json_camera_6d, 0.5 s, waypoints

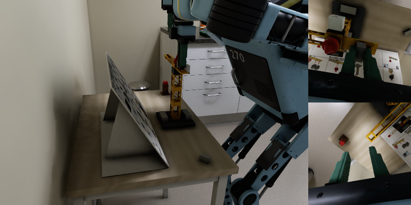R 76 -309 991, -1 92 39, -38 36 -85, 36. L 95 -142 815, 0 92 39, 19 39 -90, 15. Base. Camera 456, 1 -92 -40
{"right": {"position": [0.076, -0.309, 0.991], "rotation": [0.923, 0.155, -0.352, -0.385, 0.357, -0.851], "gripper": 0.036}, "left": {"position": [0.095, -0.142, 0.815], "rotation": [0.981, -0.073, 0.178, 0.193, 0.387, -0.902], "gripper": 0.015}, "base": [0.000, 0.000, 0.000]}

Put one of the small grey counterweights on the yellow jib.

{"right": {"position": [0.076, -0.309, 0.991], "rotation": [0.923, 0.155, -0.352, -0.385, 0.357, -0.851], "gripper": 0.036}, "left": {"position": [0.095, -0.133, 0.819], "rotation": [0.981, -0.073, 0.179, 0.193, 0.388, -0.901], "gripper": 0.000}, "base": [0.000, 0.000, 0.000]}
